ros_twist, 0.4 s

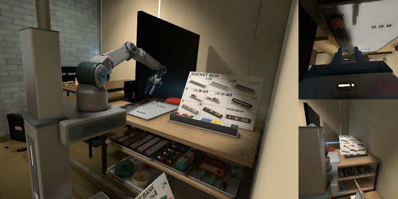R 581 102 89, -66 -3 -75, 5 -100 0, 39. Base. Camera -367 -729 323, 74 64 -22, 66 -75 5

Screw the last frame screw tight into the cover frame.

twist: {linear: {x: -0.060, y: -0.100, z: 0.093}, angular: {x: 0.02, y: -0.38, z: 0.01}}
gripper: {position: 0.080}
cmd_vel: {linear: {x: 0.000, y: 0.000}, angular: {z: 0.000}}
